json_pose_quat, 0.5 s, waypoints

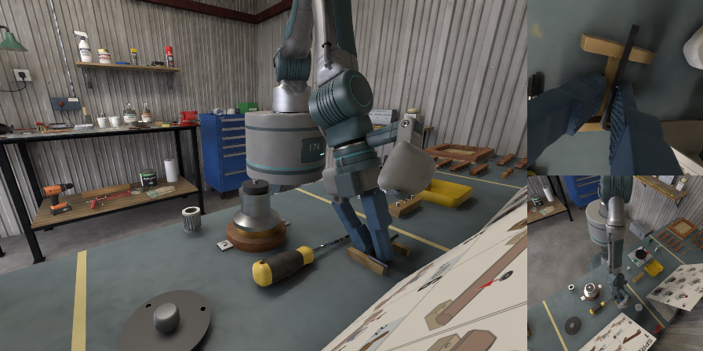R 584 -374 874, 40 -3 -91, 91 -7 41, 11. Base. Camera 709 -718 1103, -73 61 -30, 65 76 -1
{"arm": {"position": [0.584, -0.374, 0.874], "rotation": [0.152, 0.718, 0.665, 0.141], "gripper": 0.011}, "base": [0.000, 0.000, 0.000]}

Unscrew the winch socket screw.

{"arm": {"position": [0.576, -0.374, 0.889], "rotation": [0.152, 0.717, 0.665, 0.141], "gripper": 0.010}}
